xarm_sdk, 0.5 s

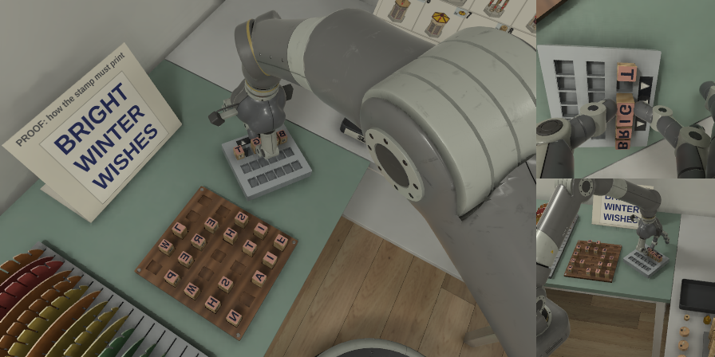R 729 8 49, 7 -1 -100, 99 -8 7, 19, tips 0 -22 175, 30 94 176, 0 20 177, -30 94 176. Camera 310 263 749, 40 -28 -87, -51 -86 5
arm.set_servo_cartesian([729.1, 7.9, 49.4, 175.9, 0.1, 85.2])
arm.set_gripper_position(103)
arm.move_thumb(0.0, -22.3, 175.2)
arm.move_index(30.3, 94.4, 176.2)
arm.move_middle(0.0, 19.5, 177.3)
arm.move_ring(-30.3, 94.3, 176.3)

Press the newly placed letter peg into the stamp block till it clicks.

arm.set_servo_cartesian([730.1, 7.1, 70.5, 176.0, 0.1, 85.2])
arm.set_gripper_position(148)
arm.move_thumb(0.0, -25.3, 175.2)
arm.move_index(30.3, 109.9, 168.2)
arm.move_middle(0.0, 23.3, 177.3)
arm.move_ring(-30.3, 111.3, 166.8)
